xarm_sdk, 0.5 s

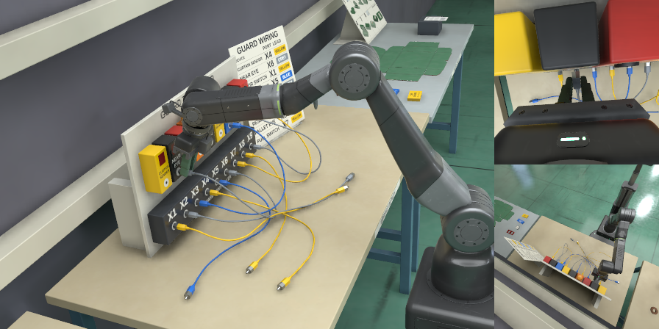R 737 81 216, 35 -1 -94, -2 -100 0, 15. Base. Camera -36 1201 914, 42 -78 -46, -90 -42 -10
arm.set_servo_cartesian([737.1, 80.7, 215.7, 179.8, -20.7, -0.9])
arm.set_gripper_position(119)
base.move(0.0, 0.0, 0.0)

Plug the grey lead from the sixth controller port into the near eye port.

arm.set_servo_cartesian([741.9, 80.9, 215.7, 179.8, -21.5, -0.9])
arm.set_gripper_position(3)
base.move(-0.1, 0.0, 0.0)
